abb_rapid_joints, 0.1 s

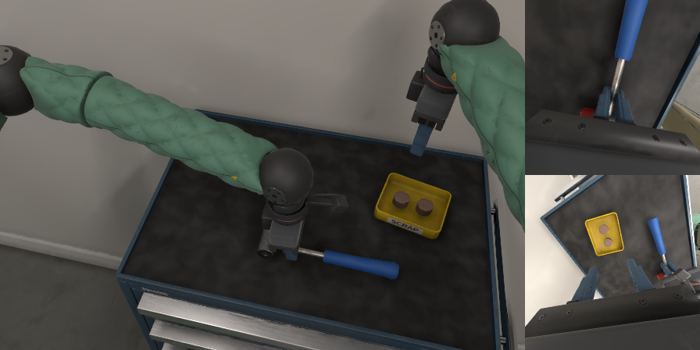R joints 93 58 -75 94 -88 105 -47, 811 -429 225, 2 1 -100, -99 11 -2, 52. L joints 92 6 -95 99 -91 78 11, 638 -266 25, 1 -11 -99, -99 -14 1, 10. Torso joints 684. Camera 177 -386 817, 59 23 -77, 36 -93 0
T_ROB_R: MoveAbsJ [92.6,57.8,-75.2,94.1,-88.1,105.3,-47.1], vmax, fine, tool0;
T_ROB_R: g_MoveTo 52.5;
T_ROB_L: MoveAbsJ [91.5,5.8,-95.2,98.8,-90.5,78.4,11.3], vmax, fine, tool0;
T_ROB_L: g_MoveTo 10.2;
Set_torso [684.2];

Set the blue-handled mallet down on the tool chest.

T_ROB_L: MoveAbsJ [91.3,6.0,-95.2,99.0,-90.9,77.9,11.4], vmax, fine, tool0;
T_ROB_L: g_MoveTo 0.3;
